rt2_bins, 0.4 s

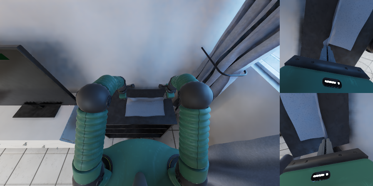R 556 -226 892, 19 1 -98, 98 5 19, 3. L 549 128 893, 18 1 -98, -98 -5 -18, 2. Base. Head 0 54. Camera 107 0 1585, 58 0 -81, 0 -100 0

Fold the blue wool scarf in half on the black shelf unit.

0 82 122 115 128 104 128 241 86 122 114 130 103 128 255 128 128 128 128 128
